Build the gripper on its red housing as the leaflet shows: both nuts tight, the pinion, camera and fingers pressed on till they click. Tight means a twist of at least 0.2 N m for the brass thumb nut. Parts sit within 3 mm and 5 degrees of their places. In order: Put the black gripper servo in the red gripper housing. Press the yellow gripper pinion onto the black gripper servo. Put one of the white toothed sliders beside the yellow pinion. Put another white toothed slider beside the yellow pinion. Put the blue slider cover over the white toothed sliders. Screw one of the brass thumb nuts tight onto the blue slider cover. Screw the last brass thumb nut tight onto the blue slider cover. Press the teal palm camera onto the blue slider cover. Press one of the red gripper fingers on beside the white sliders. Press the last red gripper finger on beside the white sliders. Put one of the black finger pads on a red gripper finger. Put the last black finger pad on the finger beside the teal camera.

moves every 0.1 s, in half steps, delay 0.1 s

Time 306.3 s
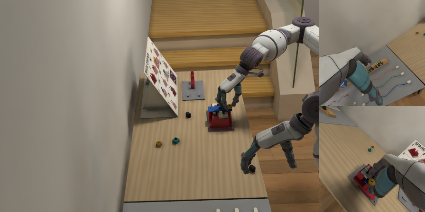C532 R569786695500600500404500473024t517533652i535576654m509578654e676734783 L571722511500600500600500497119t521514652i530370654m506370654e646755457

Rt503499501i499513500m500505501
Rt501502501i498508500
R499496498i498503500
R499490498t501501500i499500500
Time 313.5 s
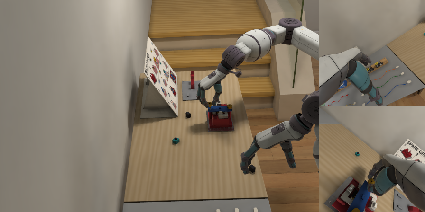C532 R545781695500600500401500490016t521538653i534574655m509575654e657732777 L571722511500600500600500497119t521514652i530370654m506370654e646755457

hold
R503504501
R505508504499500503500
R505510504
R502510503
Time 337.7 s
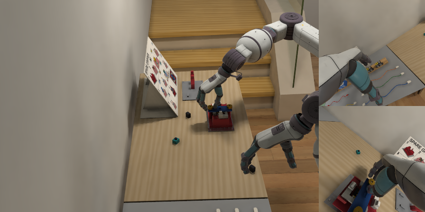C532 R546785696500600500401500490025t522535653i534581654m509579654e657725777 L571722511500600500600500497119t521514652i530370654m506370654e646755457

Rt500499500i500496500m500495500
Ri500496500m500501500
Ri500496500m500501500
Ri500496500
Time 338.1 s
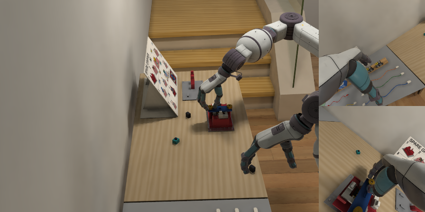C532 R546785696499600500401500490021t522535653i534576654m509576655e657725777 L571722511500600500600500497119t521514652i530370654m506370654e646755457

Ri500501500m500499500
Rt500508498i499497499m499495498
Rt501515497i499494498m499493497
Rt501517496i499492498m499492497
Rt502519495i498491497m500491496
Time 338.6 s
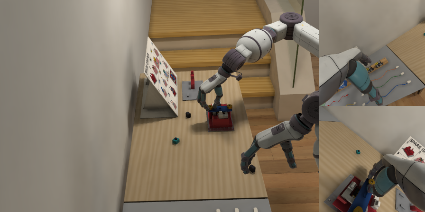C532 R546785696500600500401500490017t522537653i534574654m509575654e657725777 L571722511500600500600500497119t521514652i530370654m506370654e646755457

Rt502522493i498490496m500489495
hold
Rt502523492i498489496m499488495
Rt502523493
R500500500500510500500
R498498501500522500500e490492494
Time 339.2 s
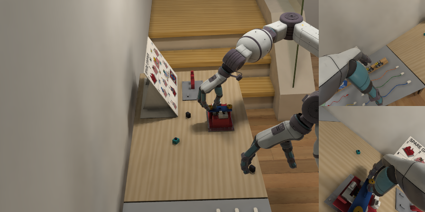C532 R546785696500600500400500491015t522538653i534573654m509575654e657725777 L571722511500600500600500497119t521514652i530370654m506370654e646755457

R498500501500528500500
R499500503500530500500t503524492i498489496m499487495
R499500503500530500500t504528490i498487496m499486494
R501500502500530500500t505531488i497486495m499484493e480490488
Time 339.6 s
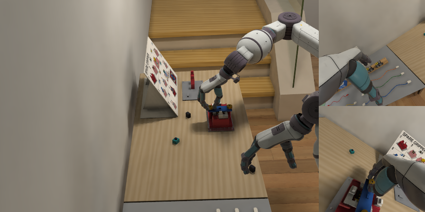C532 R546785695500600500401500512015t520538653i534572654m509575654e655724775 L571722510500600500600500497119t521514652i530370654m506370654e646755457

R501500502502530499500t505533487i497485494m499483492
R499500503502530499500
R499500503502530499500t506532488
R499500503502530499500
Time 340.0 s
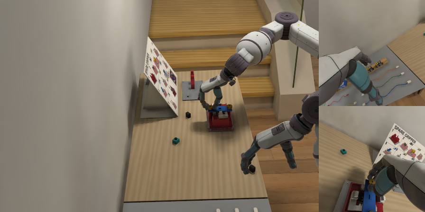C532 R546785695500600500406500533014t519539652i534571654m509575654e650722773 L571722510500600500600500497119t521514652i530370654m506370654e646755457

R499500503500530500500e475488484
R499500503500530500500
R500500504502524499500t509533487
R500500504502516499500
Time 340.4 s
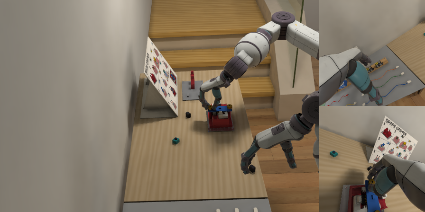C532 R546785695499600500415500553014t518539652i534571654m509575654e645720770 L571722510500600500600500497119t521514652i530370654m506370654e646755457

R500500504502512499500
R502500503500512500500
R501500502500512500500
R501500502502512499500
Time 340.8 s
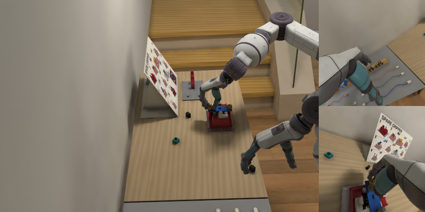C532 R546785695499600500420500560014t518539652i535571654m509575654e642720768 L571722510500600500600500497119t521514652i530370654m506370654e646755457

R502500503501510497500t511533488
R502500503499510498500
R502500503500512500500
R502500503500512500500
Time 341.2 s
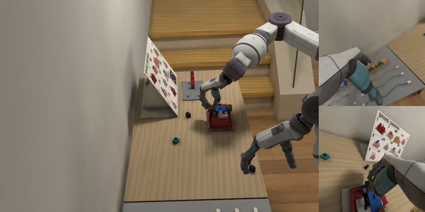C532 R546785696500600500425500566014t518539653i535571654m509575654e640720767 L571722510500600500600500497119t521514652i530370654m506370654e646755457

R501500502500512500500t512533487
R501500502500510500500e491492491
R501500502501510497500
R501500502501512497500
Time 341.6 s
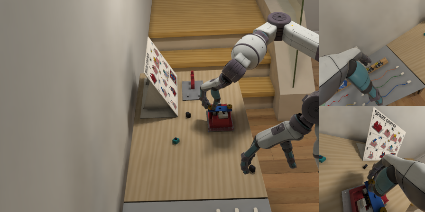C532 R546785696499600500430500571014t518539652i535571654m509575654e639719766 L571722511500600500600500497119t521514652i530370654m506370654e646755457

R501500502500512500500t513533487
R501500502500512500500
R501500502500512500500
R499500503500510500500t514533487i495484494
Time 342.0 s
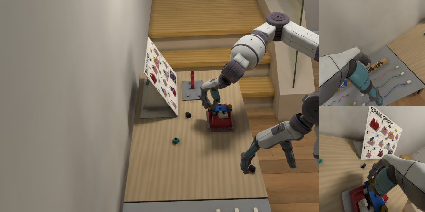C532 R546785696500600500436500577013t518539652i535572654m509574654e637719764 L571722511500600500600500497119t521514652i530370654m506370654e646755457

R499500503500510500500
R500500500499512498500
R500500500500498500500
Rt515533487
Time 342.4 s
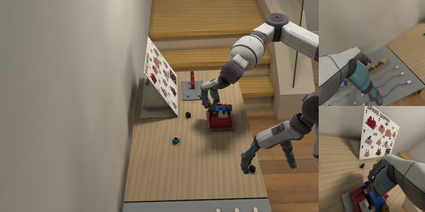C532 R546785696500600500440500580014t518539652i534573654m509574654e635719763 L571722510500600500600500497119t521514652i530370654m506370654e646755457

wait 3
R500502500t511525492i497486495m499489495
Rt504509498i499495499m500496499
Rt500499500i500501500m501500500
Rm500501500
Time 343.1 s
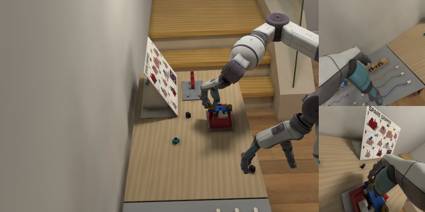C532 R546785696499600500438499578015t519538653i534574655m509574654e636719764 L571722511500600500600500497119t521514652i530370654m506370654e646755457

Rt501500500i500501500
R500502500t501500500m500501500
Rt501498500i499503500m500503500
Rt502494500i499508500m500508500
Rt503492500i499511499m500511500
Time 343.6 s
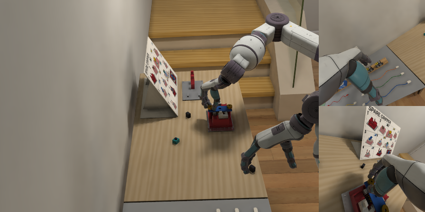C532 R546785696499600500438499579021t519535653i534577655m509577654e636719764 L571722511500600500600500497119t521514652i530370654m506370654e646755457

Rt503492500i500508499m500507500
Ri500503500e500508500 Le490506503
R500488500t501500500
R498474501t500503500i500499500m500499500
